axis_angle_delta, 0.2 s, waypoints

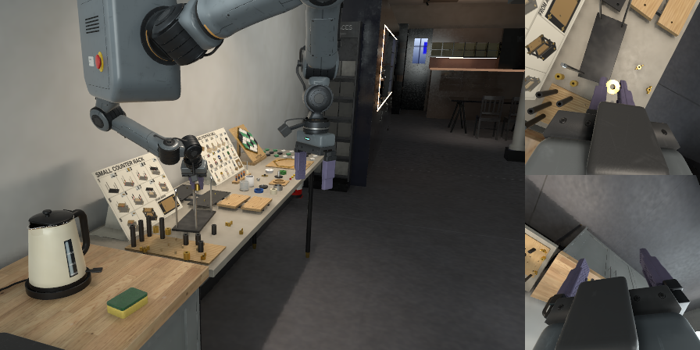R 336 -364 396, 0 0 -100, 0 -100 0, 94. L 342 331 201, 32 42 -85, 81 -58 1, 23. Base. Camera -364 -1148 690, 55 79 -26, 83 -56 2

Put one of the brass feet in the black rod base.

right position: 0.0 0.0 0.0; rotation: -1.00 0.01 -0.01 0.1
left position: -0.3 1.8 0.8; rotation: 0.00 0.00 1.00 2.0; gripper: 0.0
base: 0.0 0.0 0.0
